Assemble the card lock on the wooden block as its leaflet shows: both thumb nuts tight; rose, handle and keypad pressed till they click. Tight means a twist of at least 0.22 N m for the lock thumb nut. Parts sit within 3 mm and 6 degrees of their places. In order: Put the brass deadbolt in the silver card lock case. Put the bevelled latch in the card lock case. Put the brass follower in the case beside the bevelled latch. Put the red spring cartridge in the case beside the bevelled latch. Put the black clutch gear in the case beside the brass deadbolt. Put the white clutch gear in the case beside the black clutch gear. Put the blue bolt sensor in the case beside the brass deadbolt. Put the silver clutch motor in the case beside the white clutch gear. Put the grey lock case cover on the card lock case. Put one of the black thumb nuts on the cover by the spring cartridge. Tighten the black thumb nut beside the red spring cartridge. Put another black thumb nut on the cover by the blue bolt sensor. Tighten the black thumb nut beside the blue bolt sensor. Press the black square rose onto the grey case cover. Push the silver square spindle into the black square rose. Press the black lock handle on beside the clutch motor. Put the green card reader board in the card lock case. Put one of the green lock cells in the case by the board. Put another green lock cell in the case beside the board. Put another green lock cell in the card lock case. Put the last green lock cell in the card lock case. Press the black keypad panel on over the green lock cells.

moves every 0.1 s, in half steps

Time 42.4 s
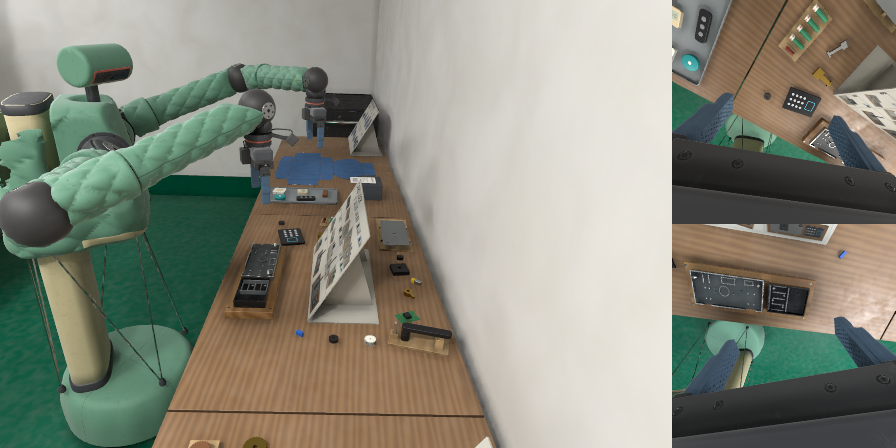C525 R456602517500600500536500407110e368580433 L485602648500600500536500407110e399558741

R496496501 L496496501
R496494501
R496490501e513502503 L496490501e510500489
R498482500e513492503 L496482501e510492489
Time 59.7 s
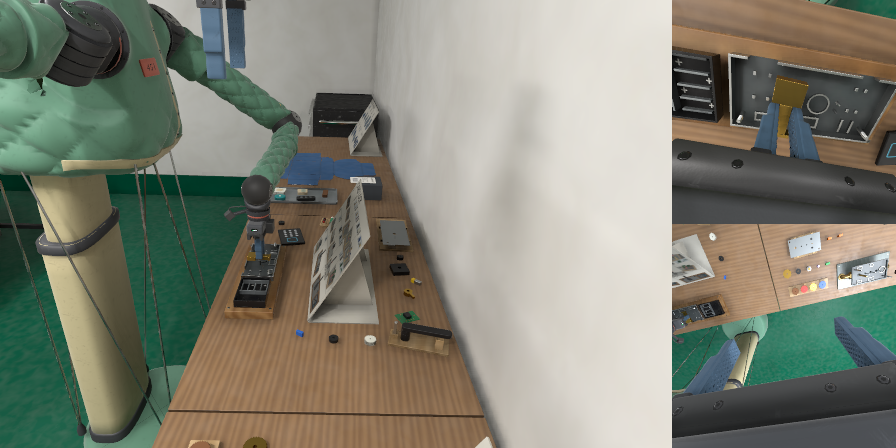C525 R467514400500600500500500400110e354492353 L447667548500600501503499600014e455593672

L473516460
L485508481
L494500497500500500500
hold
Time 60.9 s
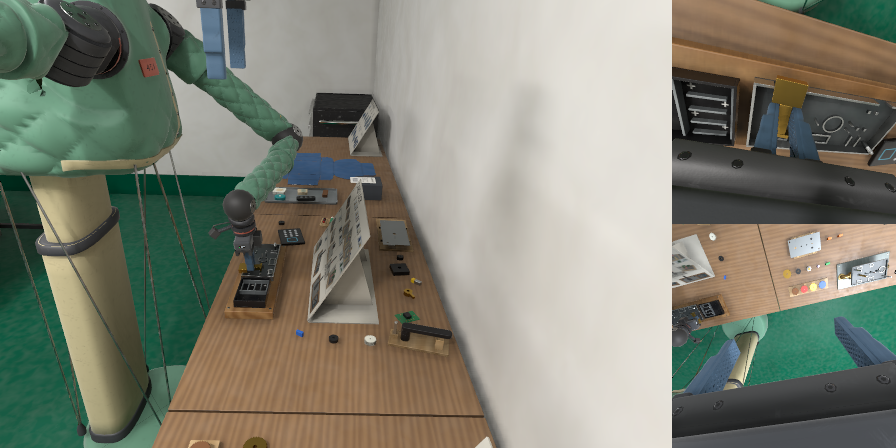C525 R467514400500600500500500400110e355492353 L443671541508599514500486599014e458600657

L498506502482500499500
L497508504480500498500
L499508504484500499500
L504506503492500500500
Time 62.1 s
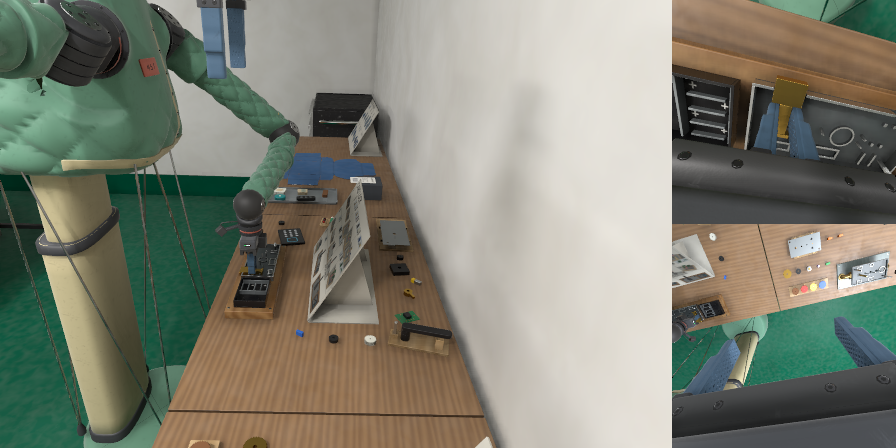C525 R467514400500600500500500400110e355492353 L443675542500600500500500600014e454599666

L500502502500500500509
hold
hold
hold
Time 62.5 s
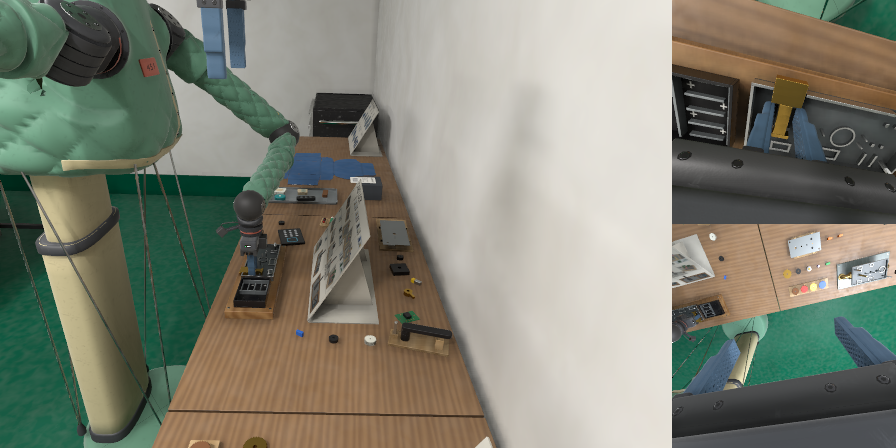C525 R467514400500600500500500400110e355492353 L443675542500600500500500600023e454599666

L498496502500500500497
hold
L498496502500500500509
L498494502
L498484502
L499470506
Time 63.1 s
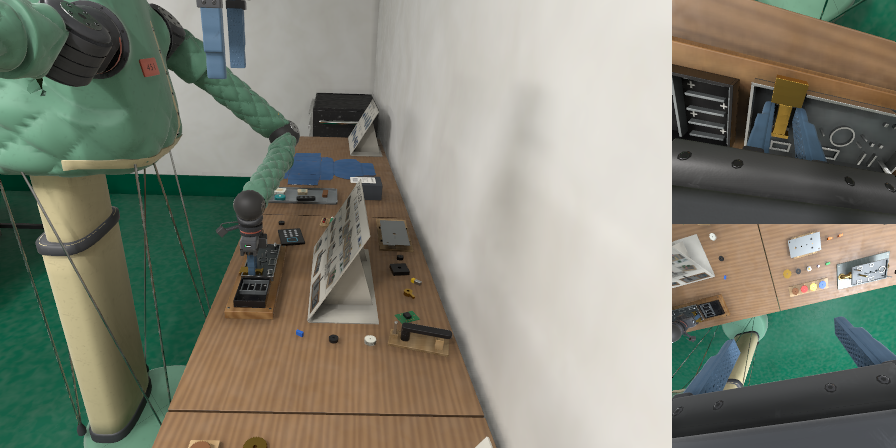C525 R467514400500600500500500400110e354492353 L443675542500600500500500600023e454599666

L512460531
L527460558
L542468586500504500500e500440575
L550478601500510500506e494430584
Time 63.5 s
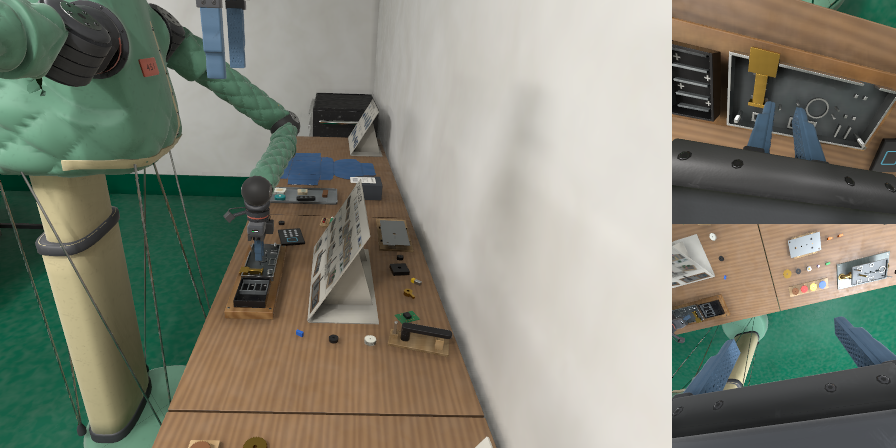C525 R467514400500600500500500400110e355492353 L449667552500600500501500600022e454591677

L558482611500512500500e484426591
L554486608500514500500e480428584
L554490608500516500500e475430577
L556492609500518500500e470432572
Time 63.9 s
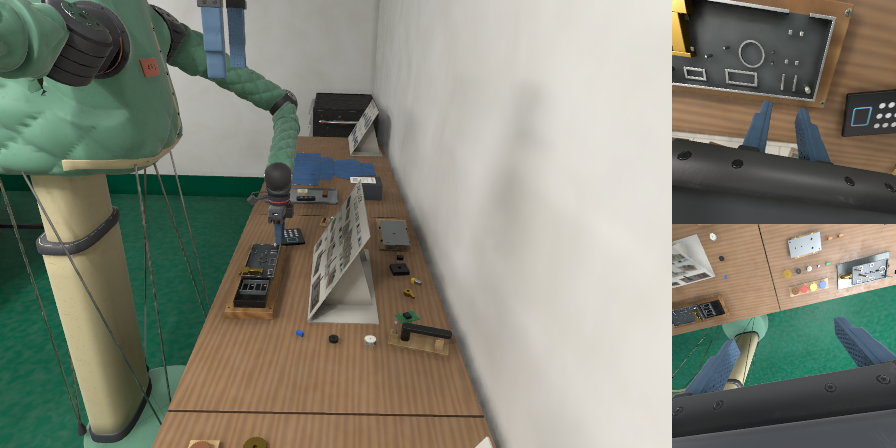C525 R467514401500600500500500400110e354492353 L461664573500600500510500599028e449574697

L558496611500518500500e467436567
L556500611500516500500e466440561
L558506609500516498500e468448551
L561512607500516498500e472454541
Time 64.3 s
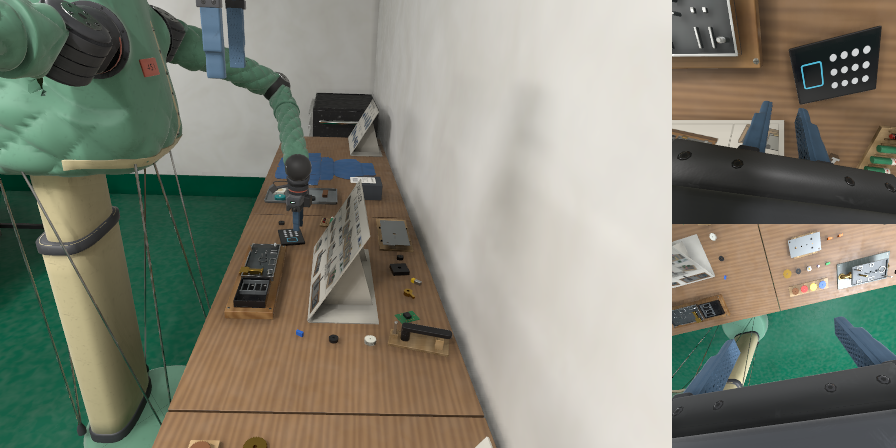C525 R467514400500600500500500400110e354492353 L475664600500600500525500597028e441561711

L567522598500516500500
L579530589500516500500
L593532565500518500500
L602528540500516500500e540500473
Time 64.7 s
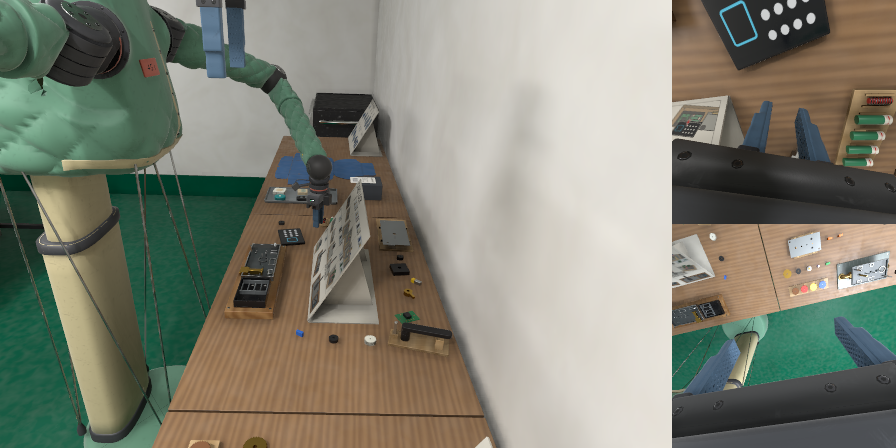C525 R467514400500600500500500400110e354492353 L493671618499600500537501593028e439556715

L602524522500510498500e550506463
L595520512500506498500e548510460
L572520506
L548516503
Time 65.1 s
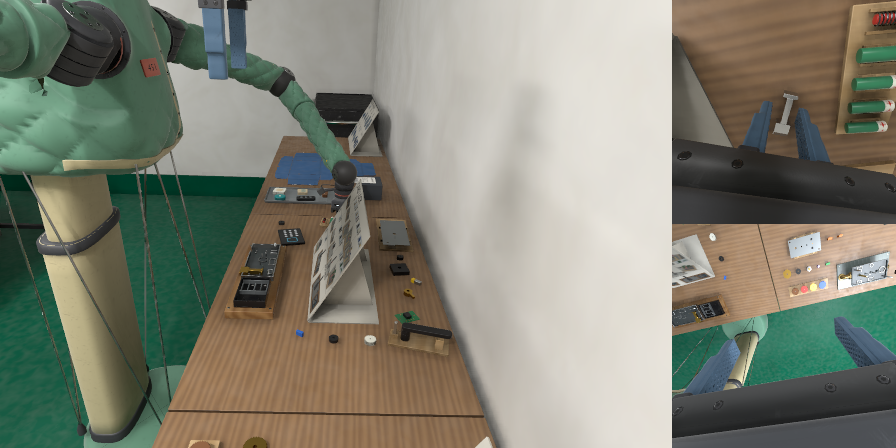C525 R468514400500600500500500400110e354491354 L514676621499600500542501591028e447557708

L522510502
hold
L498498502
hold
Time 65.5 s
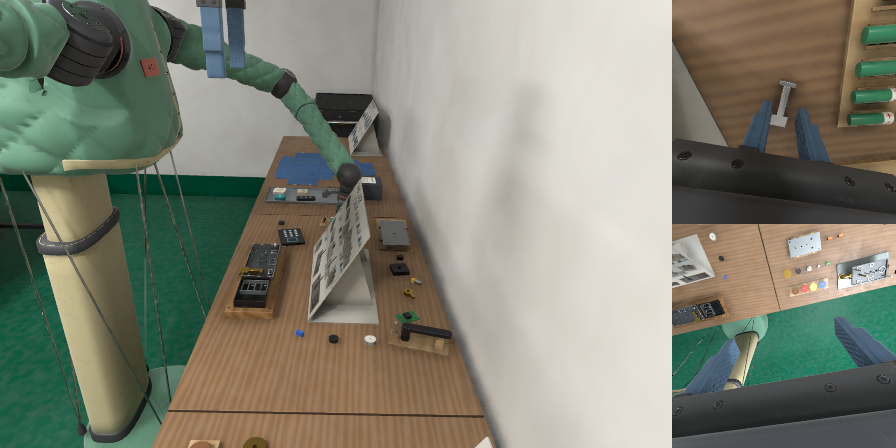C525 R467514400500600500500500400110e353491354 L517678621500600500542500591028e449558706

L498500500
L496514499
L494524499502502500500
L494518499
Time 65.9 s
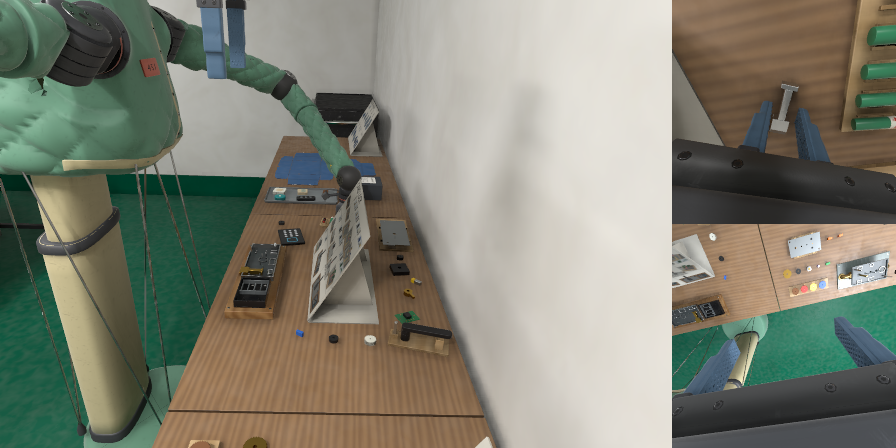C525 R467514400500600500500500400110e354491354 L517681620499600500543500590028e449560705

L498506502
hold
hold
L500498502500500500472
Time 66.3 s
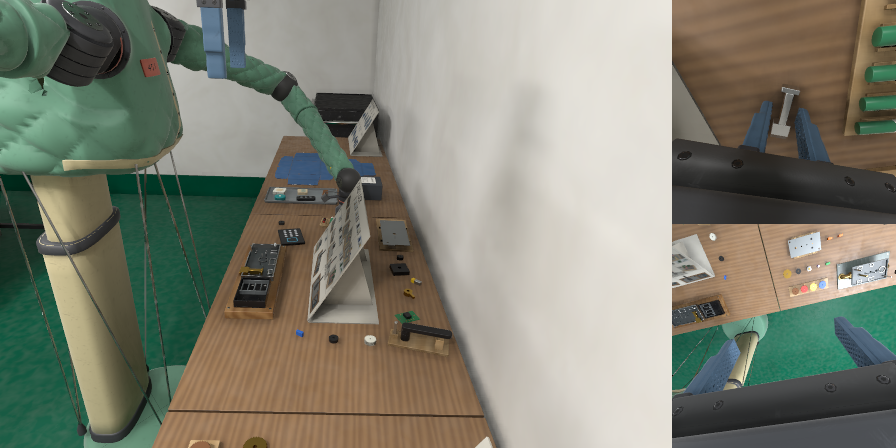C525 R467514400500600500500500400110e353491354 L516682620500600501543500590028e449560705

L500498502
hold
hold
hold
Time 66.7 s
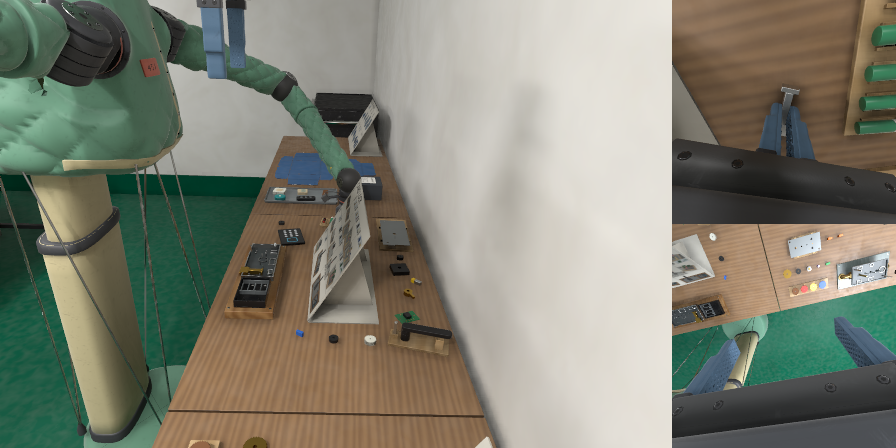C525 R467514400500600500500500400110e354491354 L517682620499600501543500590007e450560705

hold
hold
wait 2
L498484502
L495468503498502498500
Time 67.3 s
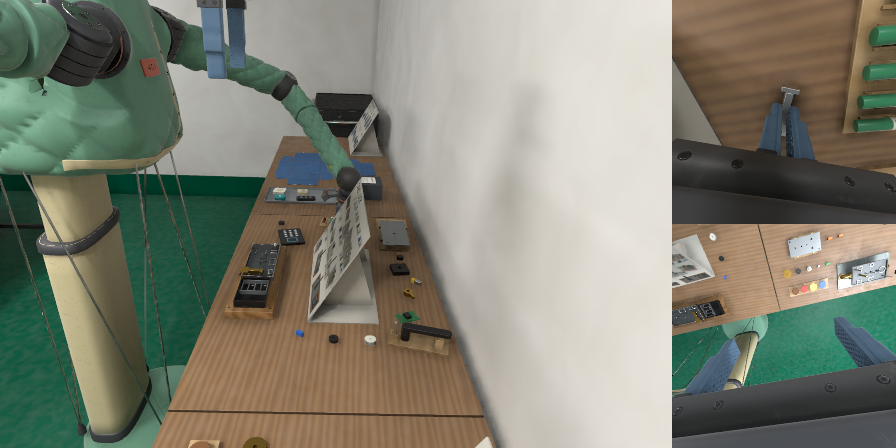C525 R467514400500600500500500400110e354491354 L516681620499600501543500590007e449560705

L483452513498522500500
L466440526500546500500
L448436535500560500500e474448540
L432442534500566502500e467448543
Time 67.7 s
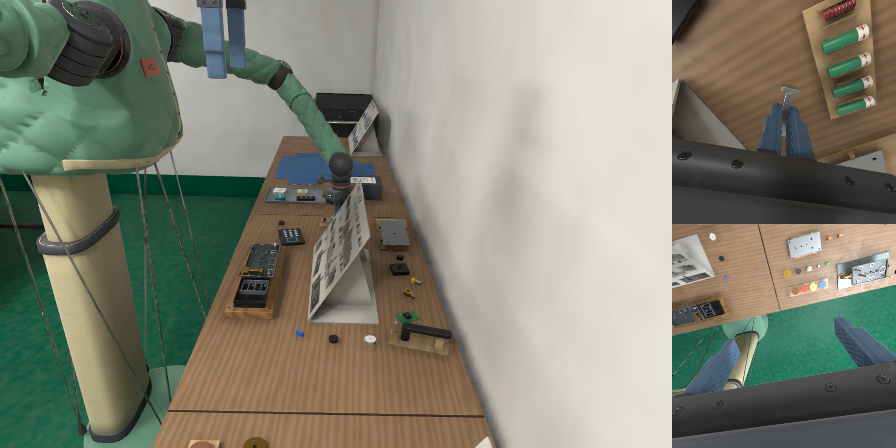C525 R467514400500600500500500400110e353491354 L508668626500600500572499570007e444551713

L418448523500568502500e462458539
L409454507500570502500e463466534
L409462486500570500500e475474522
L408468470500570500500e490482510
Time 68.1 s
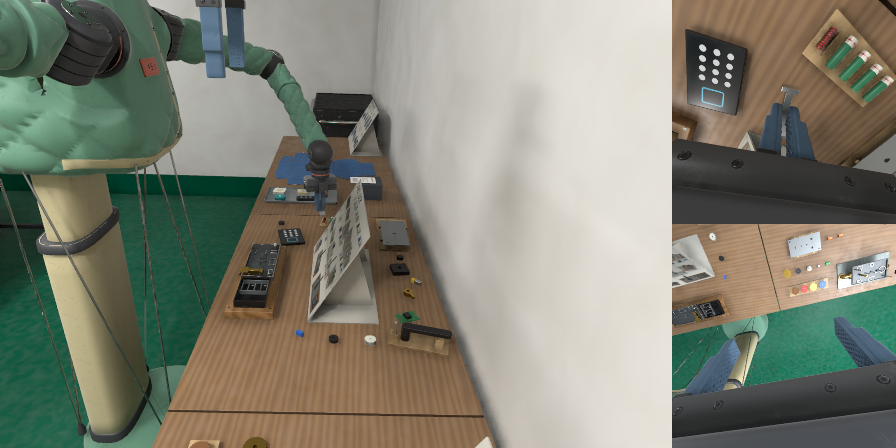C525 R467514400500600500500500400110e353491354 L489659626501600500597499524007e435542721

L415476457500568502500
L416480447500570502500
L422486442500568502500
L424490439500568502500e535508476
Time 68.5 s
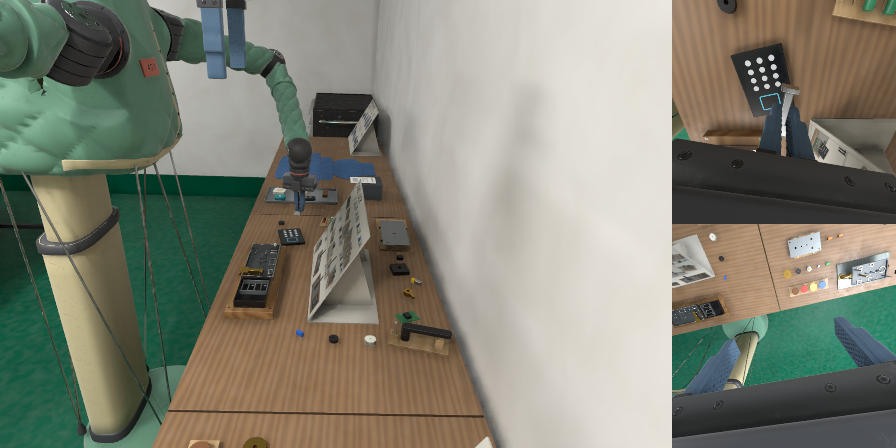C525 R467514400500600500500500400110e354492353 L474655616500600500598500478007e436542721

L425496433500570500500e549510467
L429500427500568500500e559516456
L433508426500568502500e565524447
L438516423500568502500e571530436
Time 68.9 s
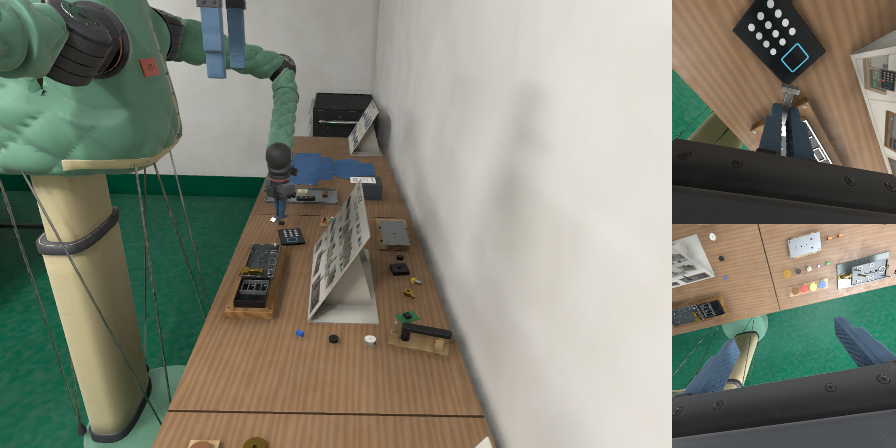C525 R467514400500600500500500400110e354492353 L457656598500600501569500427007e447545712

L446524422500568500500e577530429
L450530421498570500500e582530414
L455536426500566500500
L462540432500562500500
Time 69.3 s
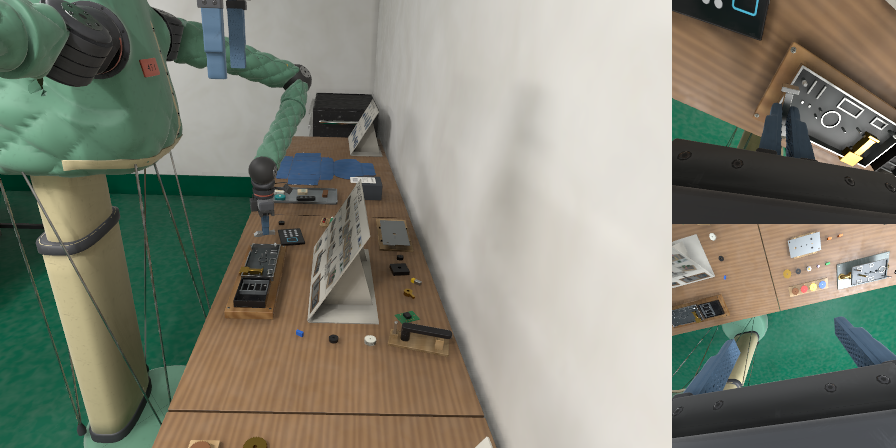C525 R467514400500600500500500400110e354492353 L446664581500600501523501403007e463553695

L472540446500552502500
L481532464500536502500
L489516484498518500500
hold
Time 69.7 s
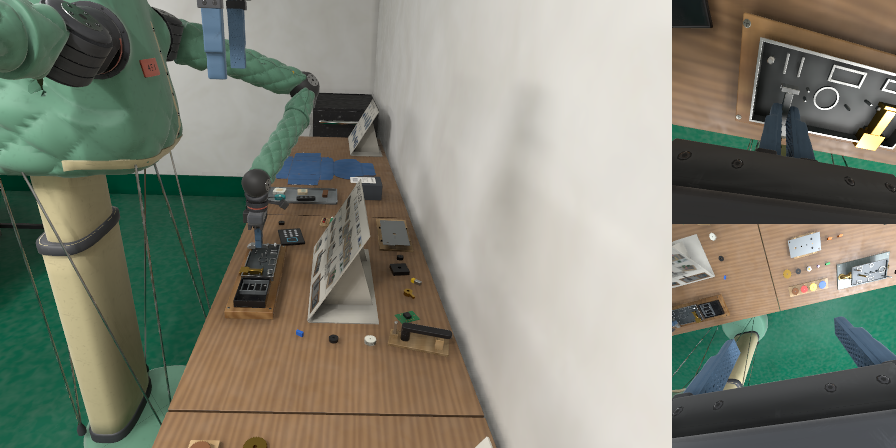C525 R467514400500600500500500400110e354492353 L443670574500600500500500400007e471558682

hold
L497496504500500500500
L500498502502500498500
L497498504516500493500
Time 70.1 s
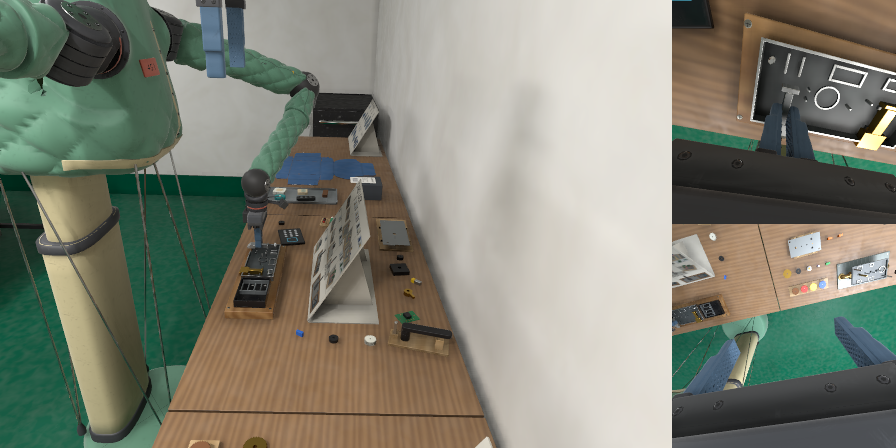C525 R467514400500600500500500400110e354492353 L443670574501600502500502400007e472558682

L495498505529500487500
L495502503525500488500
L496506499516500493500
L496504497507500495500
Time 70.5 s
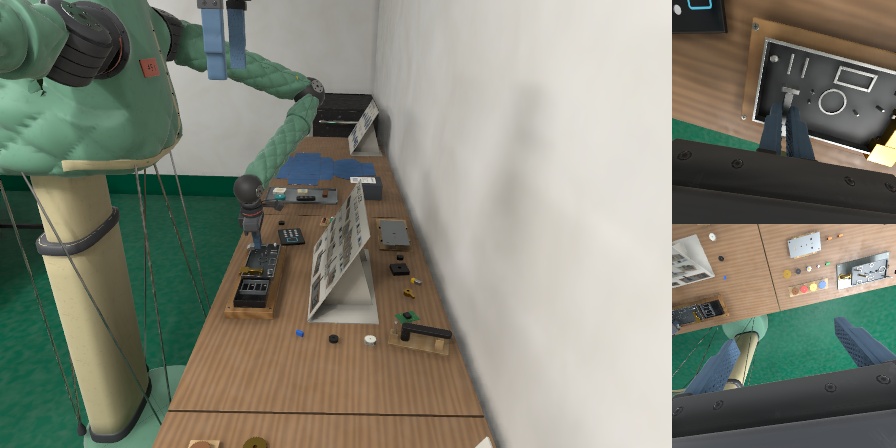C525 R467514400500600500500500400110e354492353 L443671574508598517501517402007e477561672

L496502497500500498500
L496504499488500500500
L497506504476502499500
L497510504476502499500
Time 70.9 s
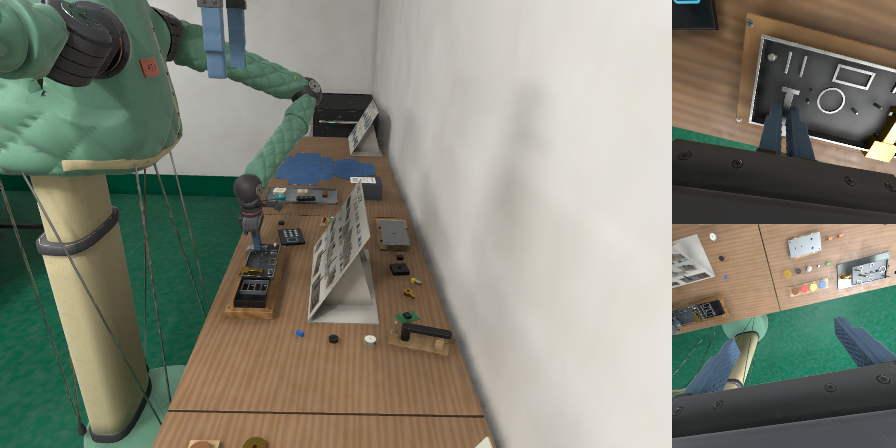C525 R467514401500600500500500400110e354492353 L442673574508599506500506400007e474562676

L499510504482500500500e465508544
L504504501490500500500e470514531
L508502502e480512519
L506502501499500506500e495502505
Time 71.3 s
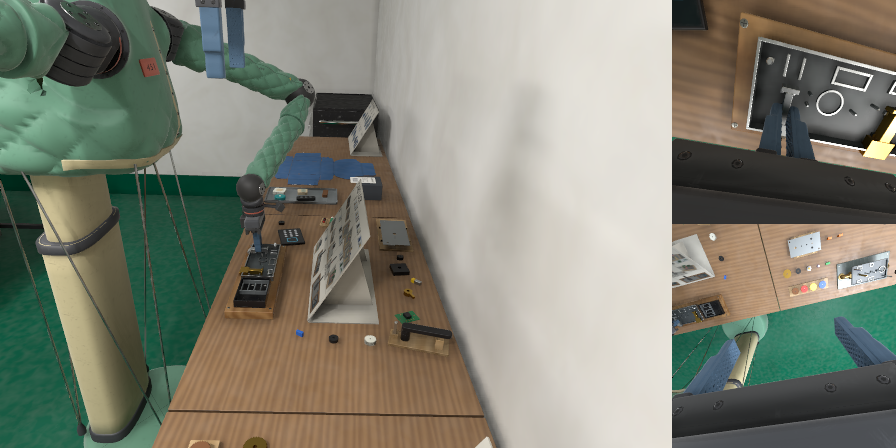C525 R467514400500600500500500400110e354492353 L443674574508600500500500400007e468564683

L504504503500500510500
L502504502500500510500
L500504502499500506500
hold
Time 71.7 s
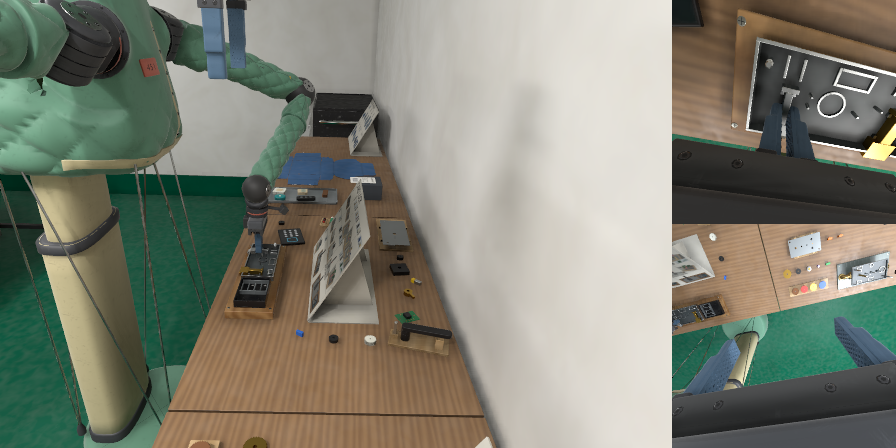C525 R467514400500600500500500400110e354492353 L443675574500600500500500400007e468563684

L497500504500500500500
hold
hold
L498500502502500500514
L498500502500500500508
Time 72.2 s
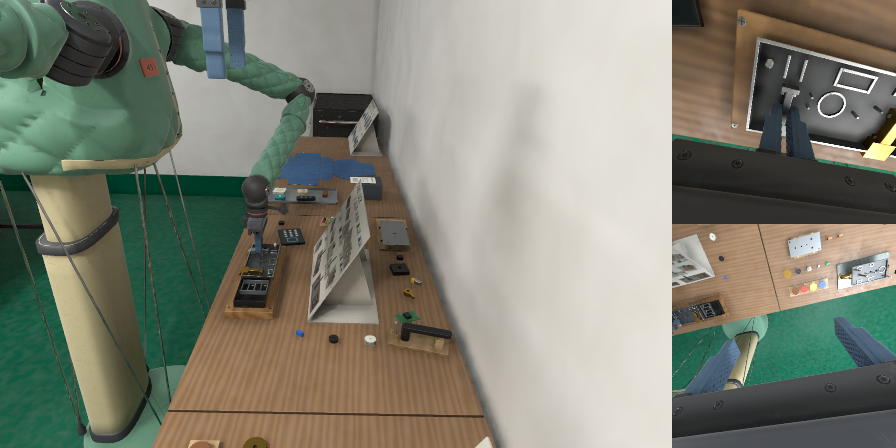C525 R467514400500600500500500400110e354492353 L443675574500600500500500400007e468563684

hold
L497500504
hold
hold
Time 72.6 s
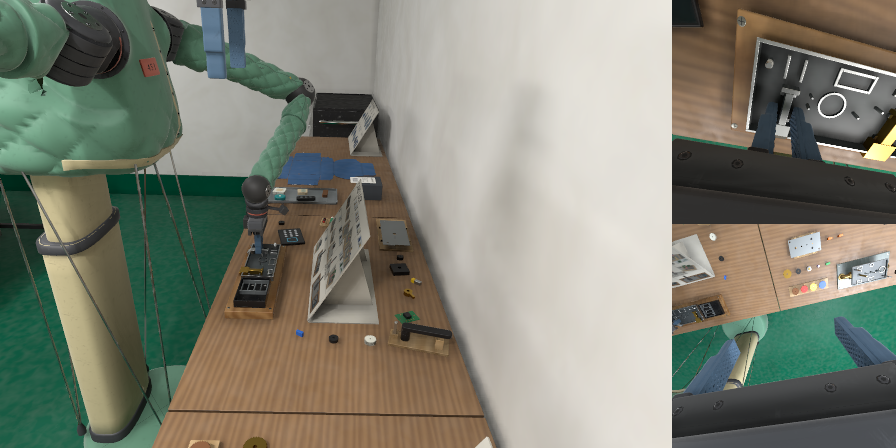C525 R467514400500600500500500400110e354492353 L443675574500600500500500400017e468563684

L498496502
L498486502
L502470502500498500500
L519448498500490500500
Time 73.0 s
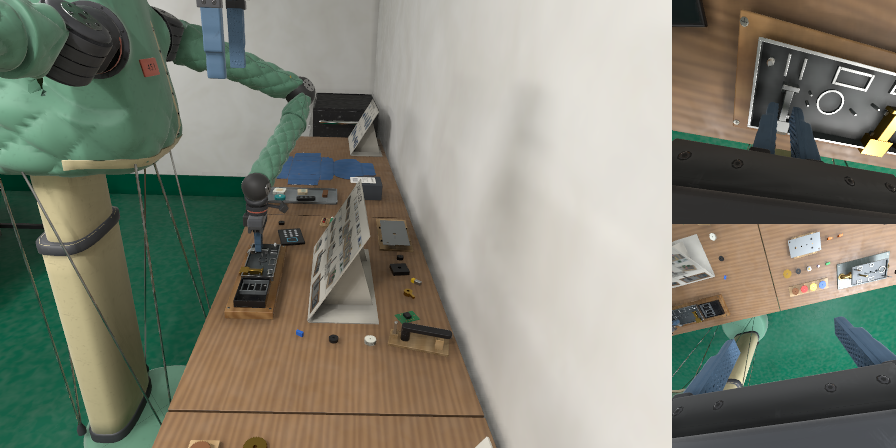C525 R467514400500600500500500400110e354492353 L443672574500600500501500400015e468562685

L541430490500482500500
L560420485500474500500
L575412482500466500500e523448498
L583412481500464500500
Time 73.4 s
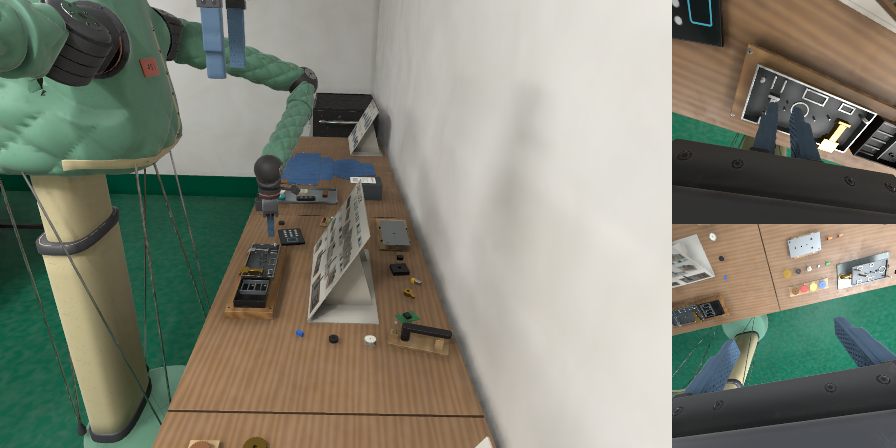C525 R467514400500600500500500400110e354492353 L456655571500600500520500402015e471552686

L585414480500464500500
L586416478500464500500
L588418478500464500527
L588420478500464500500
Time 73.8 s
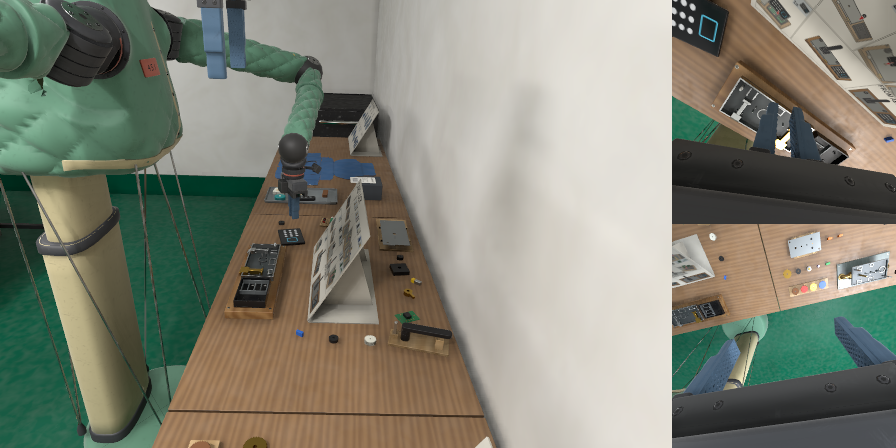C525 R467514400500600500500500400110e354492353 L475637565500600500546500411015e474543685

L592420477500464500500e527460477
L594424475500464500500e530460471
L597426474500464498500
L599430472500464498500
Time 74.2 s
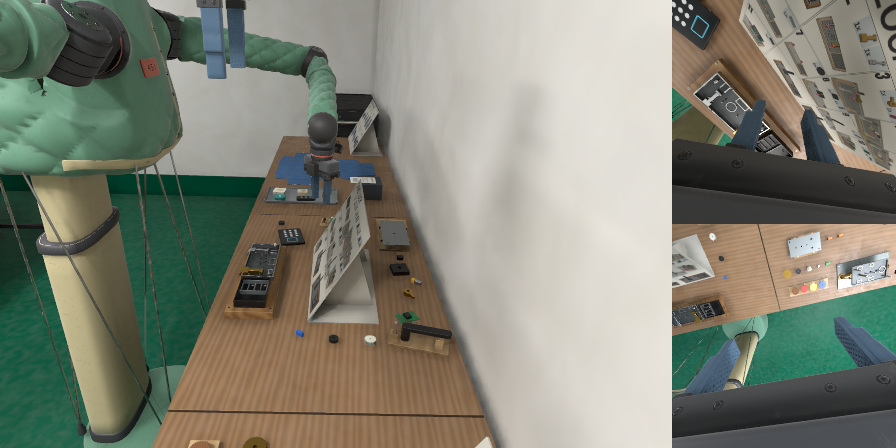C525 R467514400500600500500500400110e354492354 L494623560499600500566501425042e480535681

L599438472500464500500
L604446469500464500500
L606458468500464498500
L609478464498464498500e538492432
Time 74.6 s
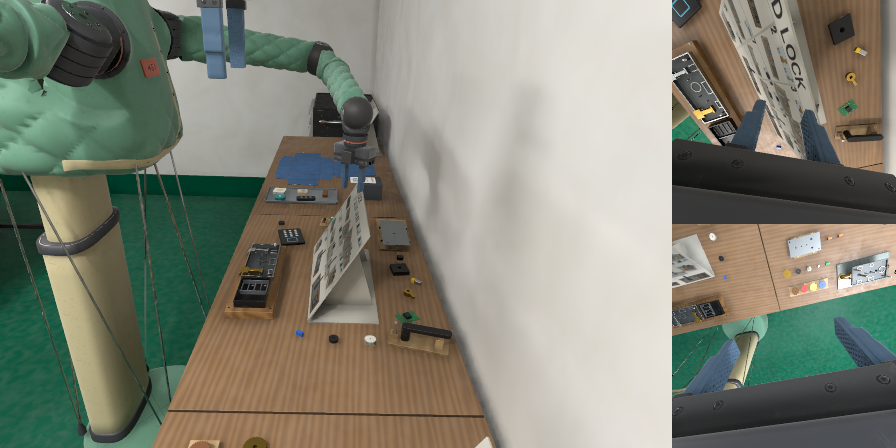C525 R467514400500600500500500400110e354492354 L520609552499600501586501449042e486531672

L611498462498464498500e537504426
L601528462500464498500
L591558461500464498500
L574582465500466498500
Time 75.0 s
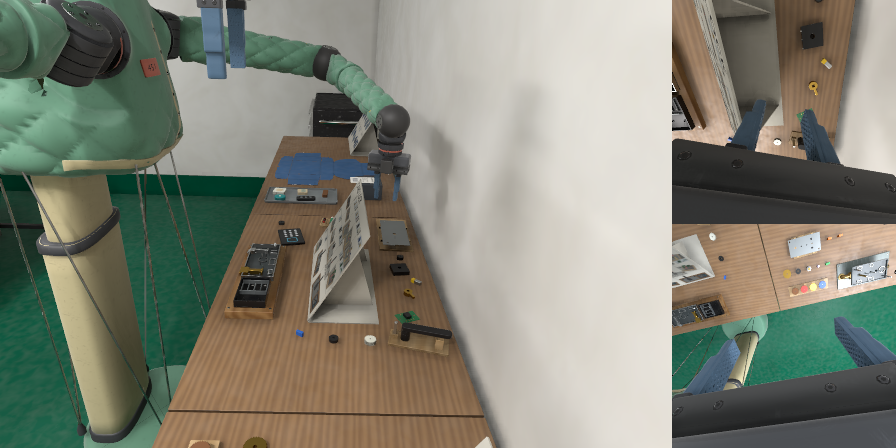C525 R467514400500600500500500400110e354491354 L543615543499600500597501474042e492534656

L561598469500464498500
L546608472498464498500
L536612474499464496500
L529616479501464496500
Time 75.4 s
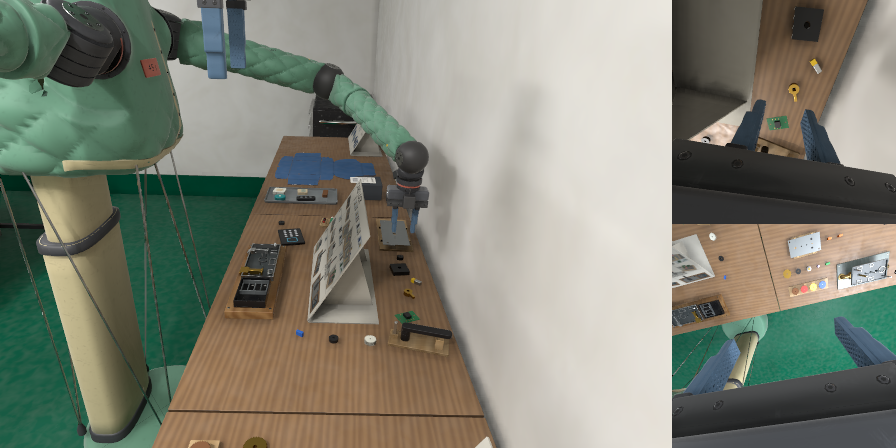C525 R467514400500600500500500400110e354491354 L554638536499600500600501502042e494548642

L524616480500466498500
L518618481500466498500
L515610485500468498500
L511592488500472498500
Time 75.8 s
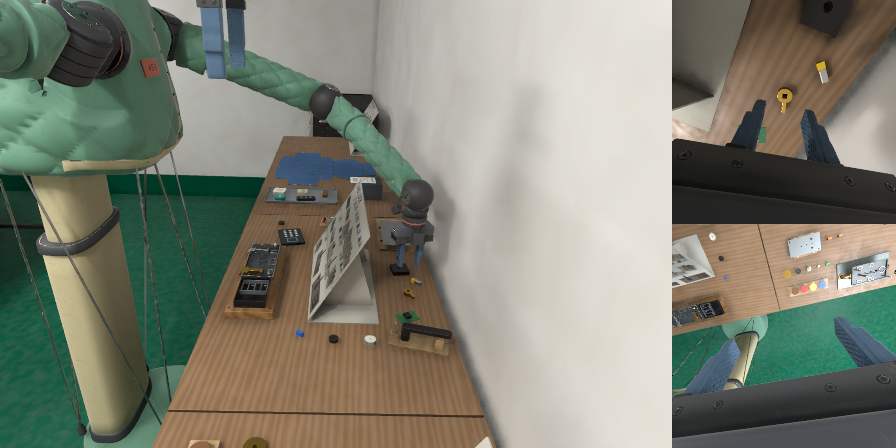C525 R467514400500600500500500400110e354491354 L560662531499600501596501527042e492562629

L506580491498478498500
L503560494499486496500
L501544496
L500522500
